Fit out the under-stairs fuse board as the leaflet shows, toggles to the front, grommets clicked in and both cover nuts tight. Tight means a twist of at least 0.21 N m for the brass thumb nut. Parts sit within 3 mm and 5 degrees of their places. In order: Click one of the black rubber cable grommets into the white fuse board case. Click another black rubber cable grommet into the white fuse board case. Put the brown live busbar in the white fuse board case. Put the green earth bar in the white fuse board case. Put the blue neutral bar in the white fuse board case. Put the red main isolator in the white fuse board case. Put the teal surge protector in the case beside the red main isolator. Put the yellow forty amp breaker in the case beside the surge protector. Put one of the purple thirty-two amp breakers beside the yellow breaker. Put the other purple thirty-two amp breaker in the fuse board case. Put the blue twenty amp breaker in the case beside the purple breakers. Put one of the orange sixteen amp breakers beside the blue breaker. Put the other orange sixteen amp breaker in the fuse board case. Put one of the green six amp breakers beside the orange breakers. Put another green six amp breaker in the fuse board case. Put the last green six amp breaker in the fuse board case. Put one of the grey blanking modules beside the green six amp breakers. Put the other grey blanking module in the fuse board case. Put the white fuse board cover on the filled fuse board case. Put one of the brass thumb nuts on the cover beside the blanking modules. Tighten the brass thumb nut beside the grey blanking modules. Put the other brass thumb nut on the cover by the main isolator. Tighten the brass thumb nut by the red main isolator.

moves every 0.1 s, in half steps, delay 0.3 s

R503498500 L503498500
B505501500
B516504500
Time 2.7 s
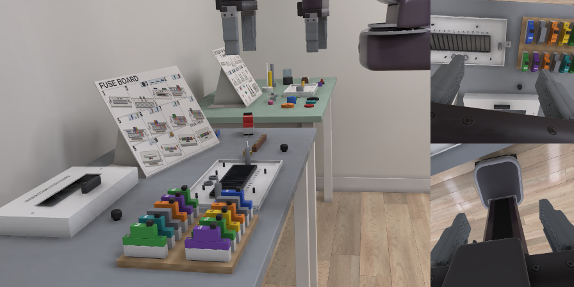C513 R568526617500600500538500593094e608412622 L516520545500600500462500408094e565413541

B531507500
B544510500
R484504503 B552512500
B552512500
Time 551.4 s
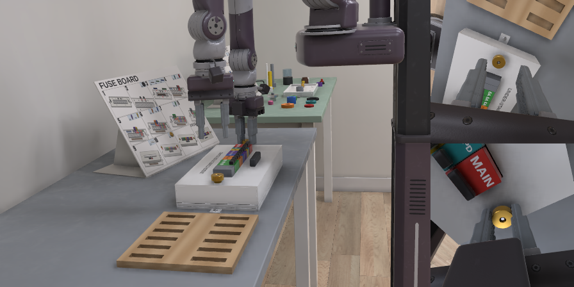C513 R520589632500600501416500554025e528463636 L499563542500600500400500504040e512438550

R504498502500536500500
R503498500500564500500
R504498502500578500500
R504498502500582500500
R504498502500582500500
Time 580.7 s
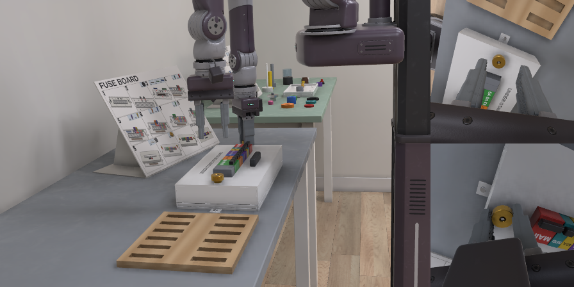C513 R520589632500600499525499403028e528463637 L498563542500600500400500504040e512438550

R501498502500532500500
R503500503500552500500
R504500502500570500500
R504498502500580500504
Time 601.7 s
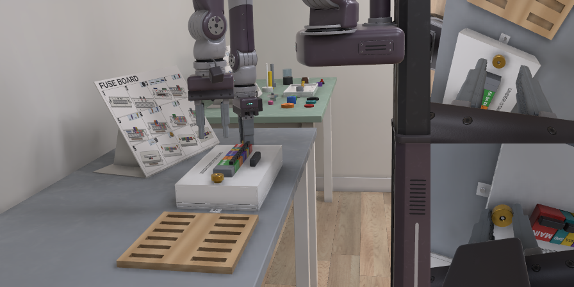C513 R520589632500600499515499401028e528462637 L499563542500600500400500504040e512438550

R504498502500526500500
R501498502499526498504
R501500502498528501500
R501500502498528501500
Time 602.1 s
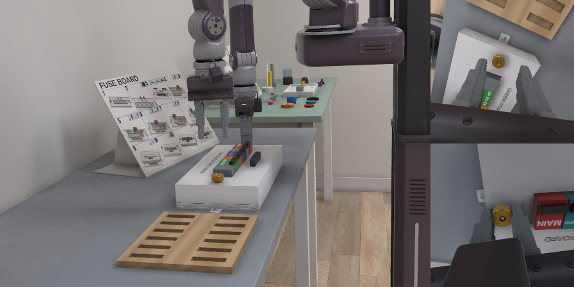C513 R520589632500600500485500401026e528462637 L499563542500600500400500504040e512438550

R504498502500528500504
R504498502500534500500
R503498500500552500500
R501498502500570500504
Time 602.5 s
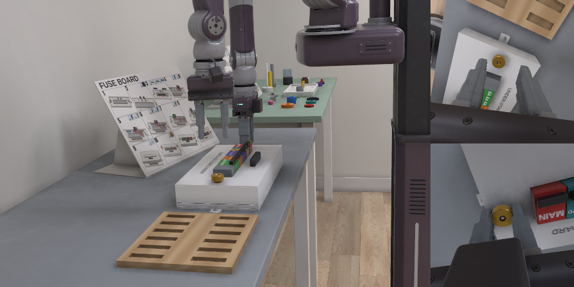C513 R520589632500600499464499407027e528462637 L499563542500600500400500504040e512438550

R501498502500580500500
R504500502499582498500
R504498502499580498504
R504498502500580500500
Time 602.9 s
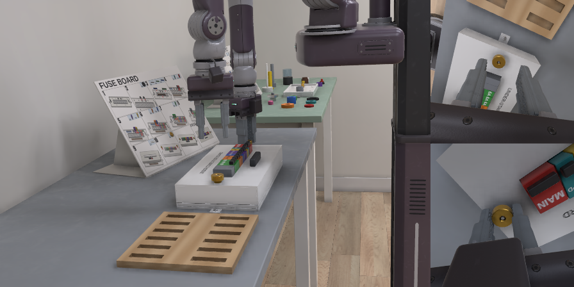C513 R520589632500600500426500433027e528462637 L499563542500600500400500504040e512438550

R503500503500582500500
R503500503500582500504
R503498503500572500500
R504498502500544500500
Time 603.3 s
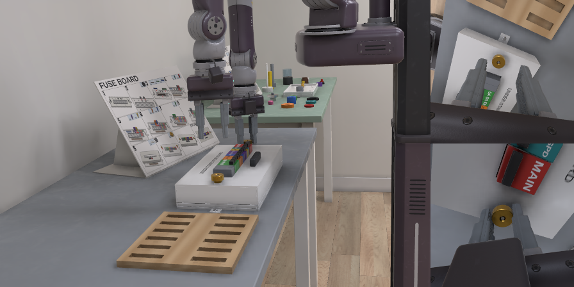C513 R520589632500600499402500479028e528462637 L498564542500600500400500504040e512438550

R503498500500516500504
hold
hold
hold
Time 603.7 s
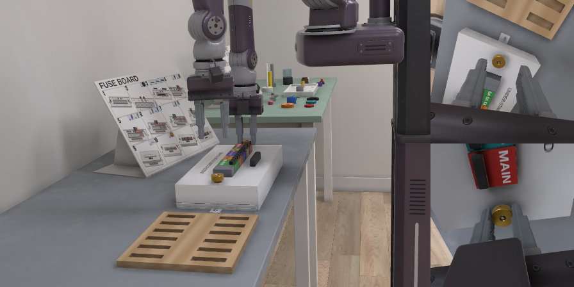C513 R520589632500600499402500521026e528462637 L499563542500600500400500504040e512438550

hold
R503498500500500500515
R503498500500500500514
hold
R503500503
hold
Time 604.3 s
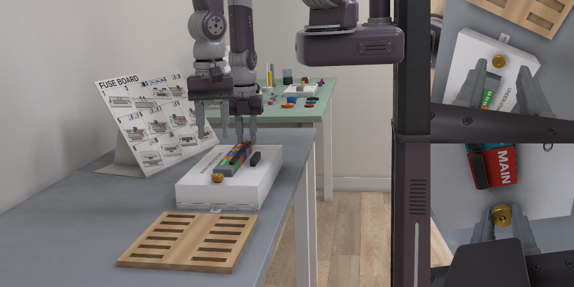C513 R520589632500600500402500521040e527462636 L499563542500600500400500504040e512438550

hold
hold
hold
hold
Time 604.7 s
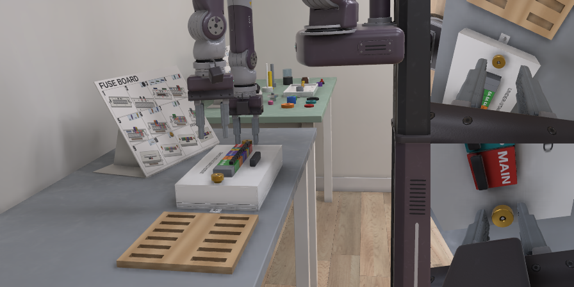C513 R520589632500600500402500521040e527462637 L499563542500600500400500504040e512438550

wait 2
R504498502500494500500
R504498502500472500500
R501498502498450501500
R501500502498438501500
R503498500501436502500
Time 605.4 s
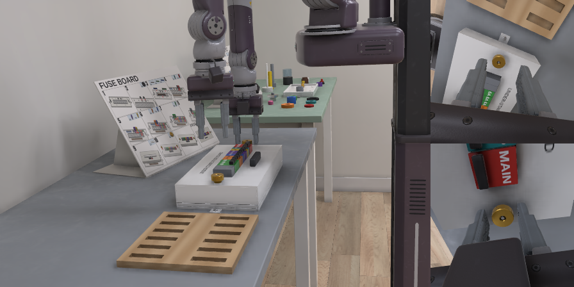C513 R520589632500600500401500513040e527462637 L499563542500600500400500504040e512438550

R504498502501436502500
R503498500498438501500
R501500502498438501500
R503500503500438500500
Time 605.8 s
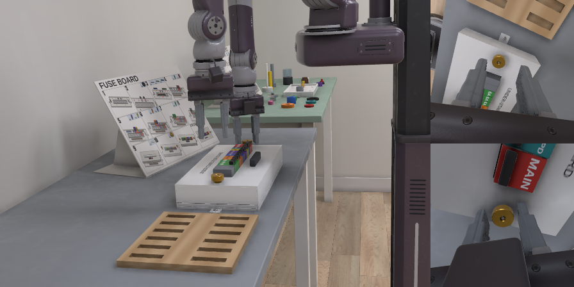C513 R520589632500600500405500467040e528462637 L499563542500600500400500504040e512438550

R503498503501438502500
R503498500501438502500
R503498500500436500500
R504498502500438500500
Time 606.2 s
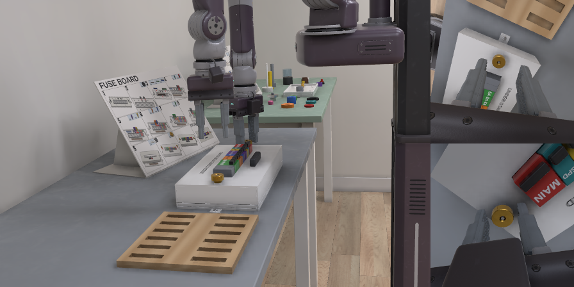C513 R520589632500600499426500433040e528462637 L499563542500600500400500504040e512438550

R501500502498438501500
R501498502498438501500
R501498502500436500500
R501498502500438500500
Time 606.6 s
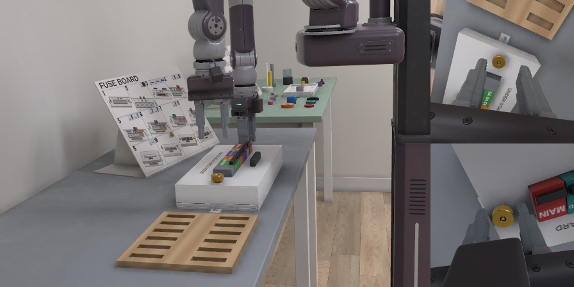C513 R520589632500600499470499405040e529462637 L498563542500600500400500504040e512438550

R503500500500438500500
R504500502498438501500
R503498503500438503500
R503498503500438503500
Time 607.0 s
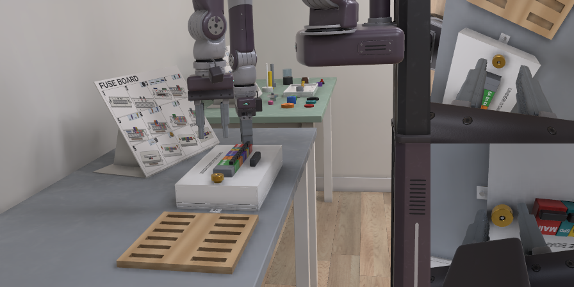C513 R520589632500600499510499401040e528462637 L499563542500600500400500504040e512438550

R504498502500438500500
R503500500500436500500
R501500502500438500500
R501498502500438500500
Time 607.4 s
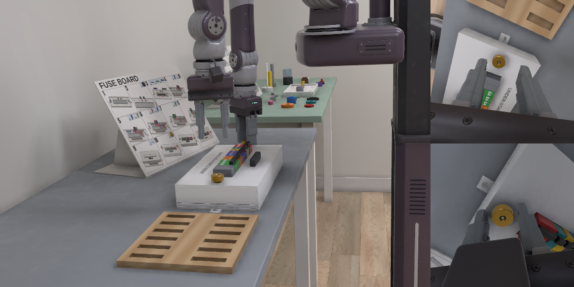C513 R520589632499600499554500416040e529462638 L499563542500600500400500504040e512438550

R503498503500438500500
R503498500498438501500
R504500502498444501500
R503498503500466500500
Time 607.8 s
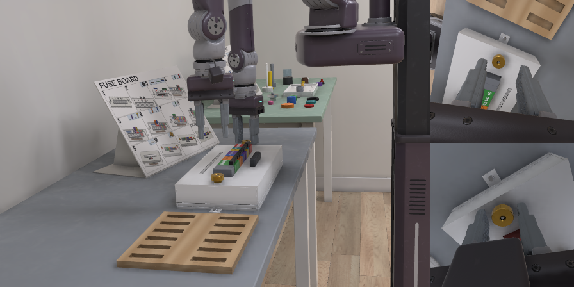C513 R520589632500600499589500454040e528462637 L498563542500600500400500504040e512438550

R503498503500488500500
hold
hold
hold
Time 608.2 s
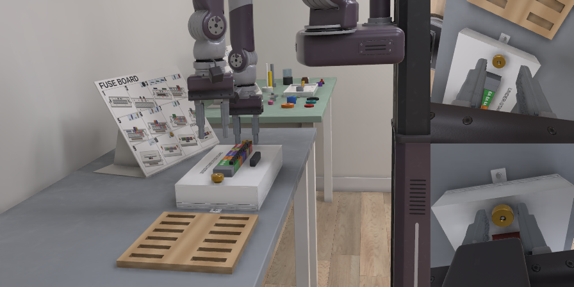C513 R520589632500600499598499479040e528462638 L499563542500600500400500504040e512438550

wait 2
R503500500500500500494
hold
R503498503500500500494
R503498503
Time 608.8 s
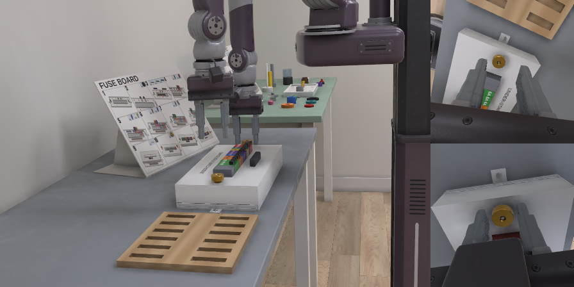C513 R520589632500600499598500479040e529462638 L499563542500600500400500504040e512438550

R501498502500500500494
R503500500
hold
hold
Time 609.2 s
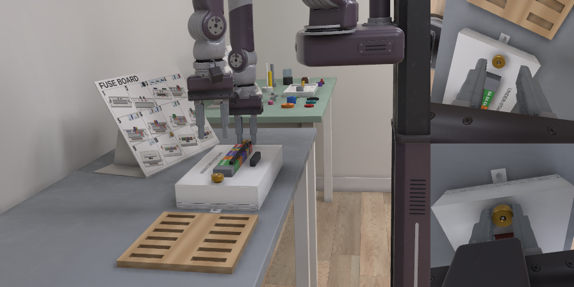C513 R520589632500600499598499479028e528462638 L499563542500600500400500504040e512438550

R503498500498500501494
hold
hold
hold
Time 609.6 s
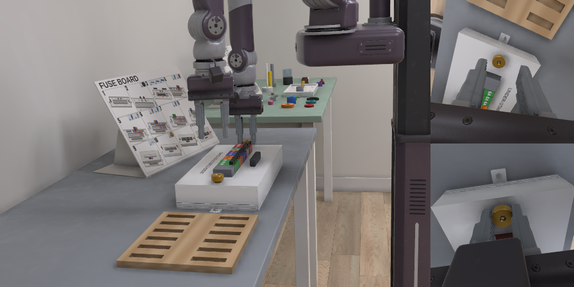C513 R520589632500600499598499479026e528462637 L499563542500600500400500504040e512438550

hold
hold
R503498503
hold
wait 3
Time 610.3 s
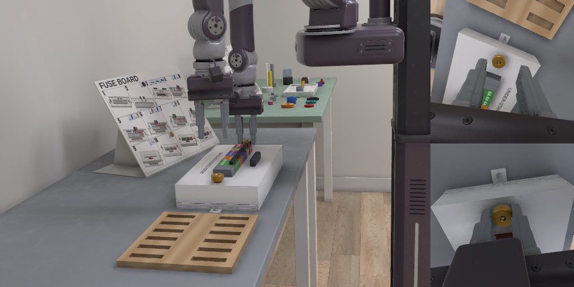C513 R520589632500600498598500480026e529462638 L499563542500600500400500504040e512438550

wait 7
R503498503500508500500
R504498502500538500500
R503498500500566500500
R503500500500574500500
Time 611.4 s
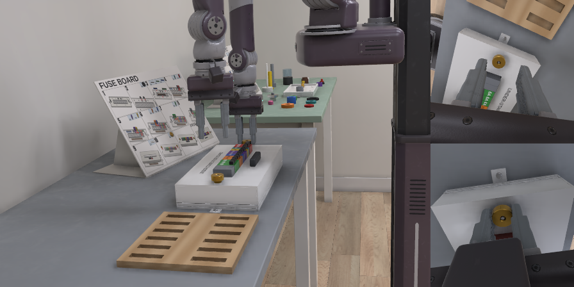C513 R520589632500600498598500479026e529462638 L499563542500600500400500504040e512438550

R504500502500560500500
R504500502500540500500
R504498502502528499504
R504498502502526499500
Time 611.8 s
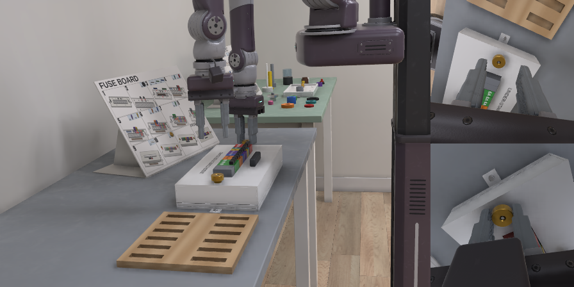C513 R520589632499600499580500440028e529462638 L499563542500600500400500504040e512438550

R504498502500526500500
R504500502498528501504
R504500502498526501500
R504498502499526498504
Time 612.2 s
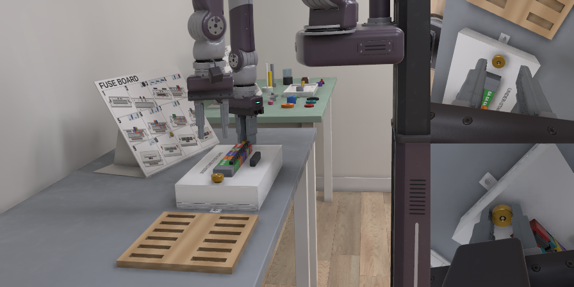C513 R520589632500600500563500422026e529462637 L498564542500600500400500504040e512438550

R504498502499534498500
R503498500500554500500
R501500502500572500504
R504500502499576498500
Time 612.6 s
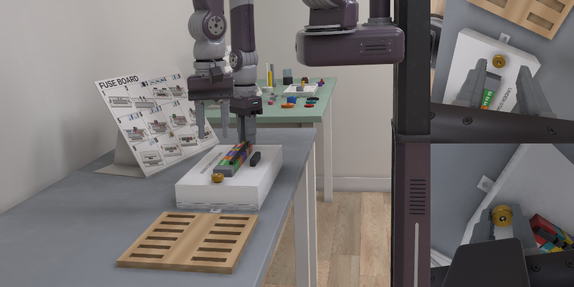C513 R520589632500600499549499413027e529462638 L499563542500600500400500504040e512438550

R504500502499556498500
R501498502500536500500
R501498502500528500500
R503498503500526500500
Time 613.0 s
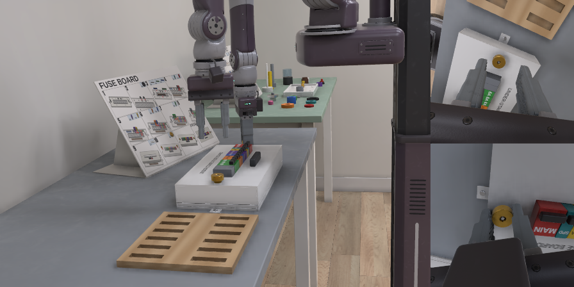C513 R520589632500600499502499400027e529462637 L499563542500600500400500504040e512438550

R503498503500526500504
R501498502500528500500
R503498503500530500500
R504498502500528500500
